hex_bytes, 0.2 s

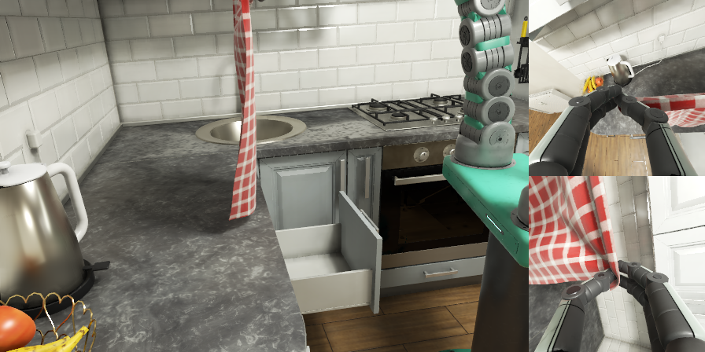R -51 -75 1185, -89 32 -33, -36 -93 6, 0, tips 0 -8 146, 12 6 148, -12 4 147. L -14 -80 866, -77 56 -30, -7 38 92, 0, tips 0 4 146, 12 -2 147, -12 -6 149. Camera 1324, -2 36 93, 100 6 0

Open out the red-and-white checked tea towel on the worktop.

8138447EB7F67ED7F1FFF80080080080080080080080080080E7E77EC800800800FFF800800800800800800800800800
